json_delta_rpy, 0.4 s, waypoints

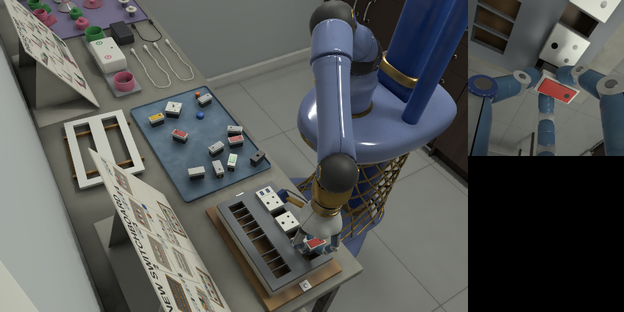R 466 359 101, 0 0 -100, -100 4 0, 20, tips 0 -15 146, 17 11 146, -16 10 146. Base. Camera 891 678 927, -36 -57 -74, -87 49 5

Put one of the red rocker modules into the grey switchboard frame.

{"arm": {"position": {"x": -1.2, "y": 4.9, "z": -7.5}, "rotation": {"roll": 0.0, "pitch": 0.0, "yaw": 1.0}, "grip": 0.04, "thumb": {"thumb_x": 0.0, "thumb_y": 3.0, "thumb_z": -1.0}, "index": {"index_x": -12.0, "index_y": -3.9, "index_z": -4.8}, "middle": {"middle_x": 11.0, "middle_y": -3.0, "middle_z": -4.0}}}
